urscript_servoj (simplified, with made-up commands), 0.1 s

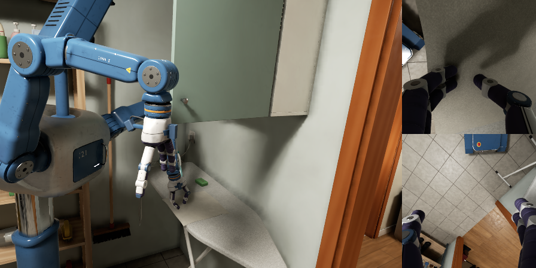R joints 162 0 80 0 -81 -90, 545 -225 1329, 0 0 -100, 0 100 0, 126, tips 0 -75 146, 12 74 147, -12 74 147. L joints 136 62 129 -129 -47 -60, 397 397 906, 20 20 -96, 68 68 28, 23, tips 0 15 145, 12 -25 150, -12 -25 150. Torso joints 831. Camera 800 -769 1601, -26 93 -26, 96 29 7
right: servoj([2.8272, -0.0004, 1.4036, 0.0004, -1.4078, -1.5706])
right: rq_move(0)
right: set_thumb([0.000, -0.075, 0.146])
right: set_index([0.012, 0.074, 0.147])
right: set_middle([-0.012, 0.074, 0.147])
left: servoj([2.3719, 1.0745, 2.2569, -2.2461, -0.8118, -1.0452])
left: rq_move(208)
left: set_thumb([0.000, 0.015, 0.145])
left: set_index([0.012, -0.025, 0.150])
left: set_middle([-0.012, -0.025, 0.150])
set_torso([0.831])

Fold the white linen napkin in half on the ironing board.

right: servoj([2.8251, -0.0026, 1.3993, 0.0019, -1.4101, -1.5702])
left: servoj([2.3578, 1.0811, 2.2678, -2.2718, -0.8194, -1.0211])
left: rq_move(180)
left: set_thumb([0.000, 0.015, 0.146])
left: set_index([0.012, -0.038, 0.152])
left: set_middle([-0.012, -0.038, 0.152])
